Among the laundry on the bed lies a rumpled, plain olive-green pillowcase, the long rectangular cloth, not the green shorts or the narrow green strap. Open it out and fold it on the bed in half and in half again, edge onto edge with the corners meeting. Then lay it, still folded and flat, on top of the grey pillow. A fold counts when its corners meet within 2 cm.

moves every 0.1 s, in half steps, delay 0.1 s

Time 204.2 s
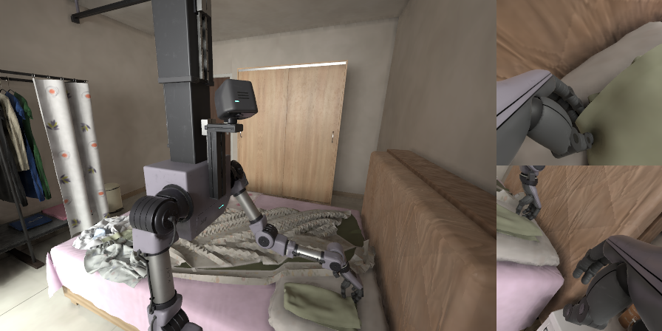C514 R555688349544588518581452533039t515520624i523574625m505574625r487574622l466575609e444654368 L618705444488599504407488534022t515471624i522435625m505433626r488435622l468434609e524642469

L491498503t500496500i500505500m500505500r501506500l501504500
L494498501t500496500i499506500m500505500r501506500
Lt500495500i499506500m500505500r501506500l501504500
Lt500495500i499506500m500505500r501506499
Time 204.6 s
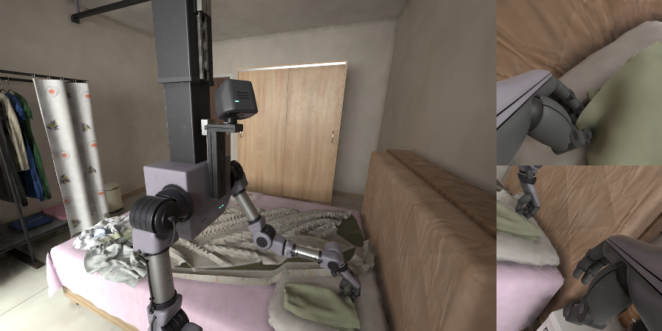C514 R555688349544588518581452533039t515520624i523574625m505574625r487574622l466575609e444654368 L616705445488599504407488534011t515467625i521441626m505440626r488443622l469439609e522644470

L500498500t500495500i499507500m500506500r501506499l501504500
L497492501t500495500i499507500m500506500r500506500l501504500
L492484504t500495500i499508498m500506500
L487472506t500494499m500506499r500504500l501504500
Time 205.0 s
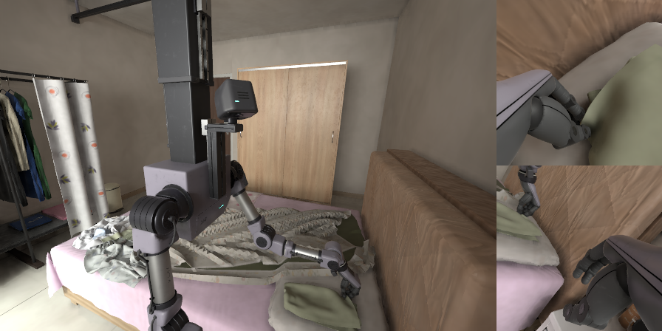C514 R555688349544588518581452533039t515520624i523574625m505574625r487574622l466575609e444654368 L616704445488599504407487534000t515462625i521448626m505447626r489450622l470444609e521644470

L483464508t500492499m500506499l501504500
L488476504t501491497i500506498m500503498l501505500
Lt503477491i499513495m500506496l501505500
Lt505466483i498520491m500510494
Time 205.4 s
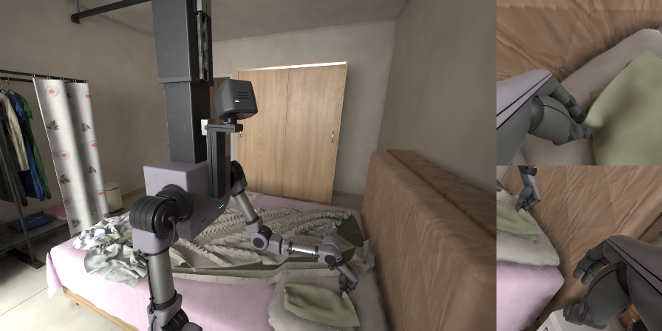C514 R555688350544588518581452533039t515520624i523574625m505574625r487574622l466575609e444654368 L613698446488599504407488534000t515461625i521448626m505449626r489453622l471449609e518646471

Lt505463481i498522490
hold
Lm500510495
hold
L497496501
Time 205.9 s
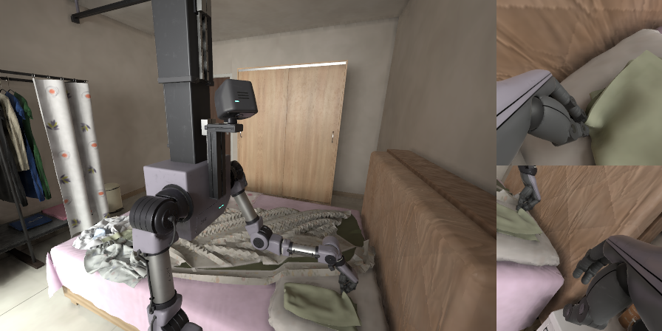C514 R555688349544588518581452533039t515520624i523574625m505574625r487574622l466575609e444654368 L613698446488599504407487534000t514459625i521449626m505450625r489453622l472452609e518646471

L491480503498498496500
L478462507497498493500
L466448508498498492500
L460438510497498491500
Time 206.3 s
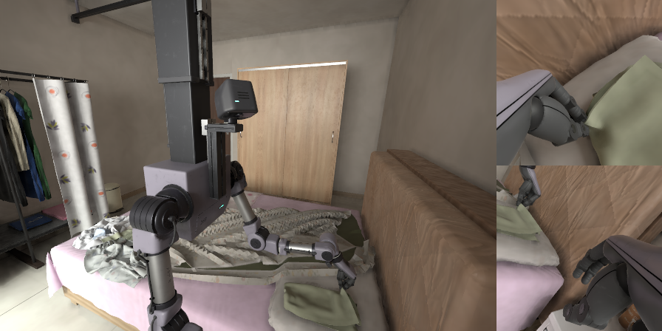C514 R555687349544588518581452533039t515520624i523574625m505574625r487574622l466575609e444654368 L610692447492600503406491533000t514459625i521450626m505450625r489453622l472452609e515648473

L459436511497496491500
L458438513497496491500
L452438514498496489500
L448442513497496491500
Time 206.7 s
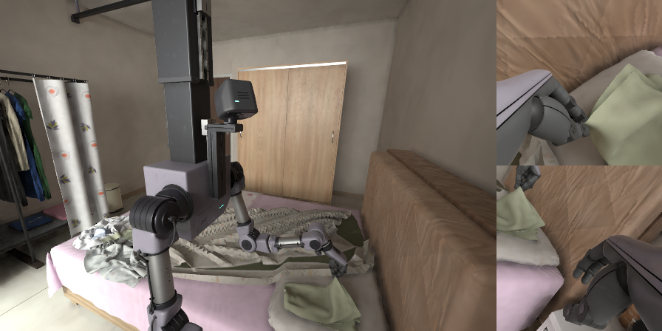C514 R555688349544588518581452533039t515520624i523574625m505574625r487574622l466575609e444654368 L601679449500600500405500530000t514459625i521450626m505450625r489453622l472452609e504652475

L445446511497496491500
L443448513497496491500
L442450512497496491500
L443454513497498491500
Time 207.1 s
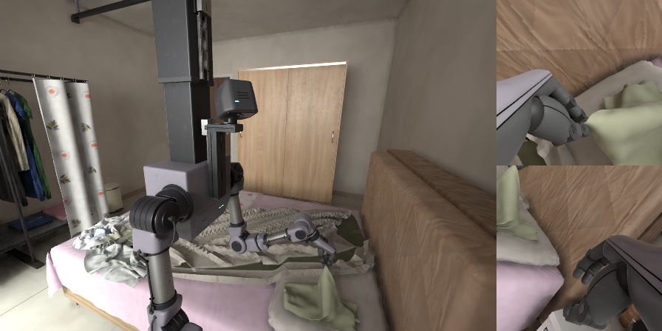C514 R555688349544588518581452533039t515520624i523574625m505574625r487574622l466575609e444654368 L590667452508600498404508527000t514459625i521450626m505450625r489453622l472452609e493654475

L448456513497498491500
L459464511499498494500
L478480507499498497500
L494494501
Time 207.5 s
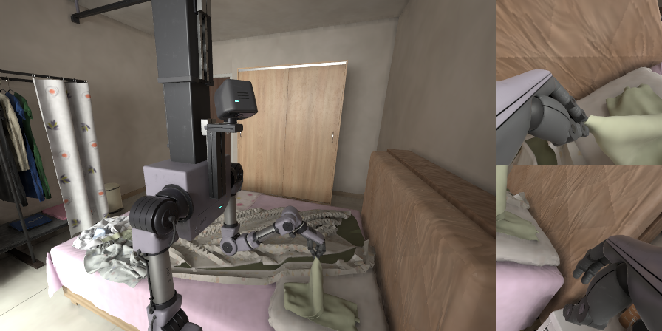C514 R555688349544588518581452533039t515520624i523574625m505574625r487574622l466575609e444654368 L580658455514599496404515525000t514459625i521450626m505450625r489453622l472452609e482655472

hold
hold
hold
hold
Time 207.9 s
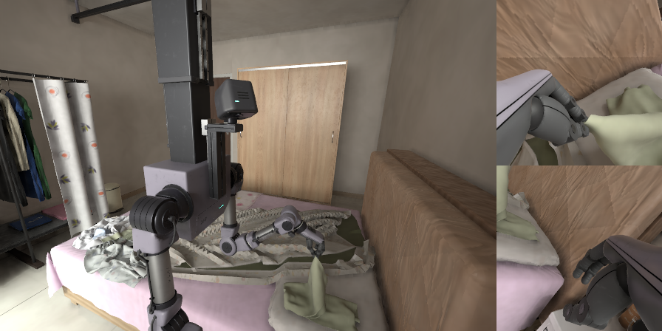C514 R555688349544588518581452533039t515520624i523574625m505574625r487574622l466575609e444654368 L579658455514599496404515525000t514459625i521450626m505450625r489453622l472452609e481655472

hold
hold
hold
hold
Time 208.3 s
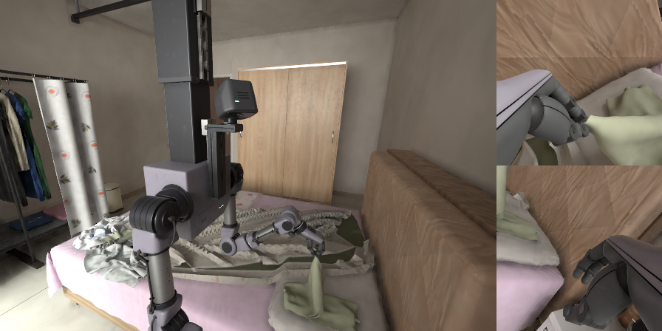C514 R555688349544588518581452533039t515520624i523574625m505574625r487574622l466575609e444654368 L579658455514599496404515525000t514459625i521450626m505450625r489453622l472452609e481655472

hold
hold
hold
hold
